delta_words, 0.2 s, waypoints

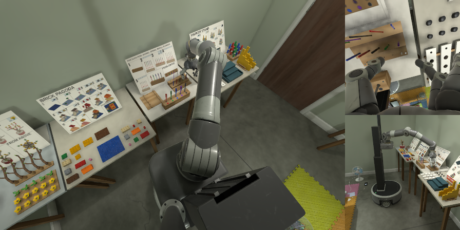R 148 814 862, 4 100 8, 95 -6 29, 82, tips 0 -60 176, 30 124 157, 0 45 178, -30 124 157. Base. Head -25 60. Camera 1693, 0 87 50, 100 0 0

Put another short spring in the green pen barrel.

R down 30 away 2 tipaway 0 close 19t500509500i500501500m500488500r500500500
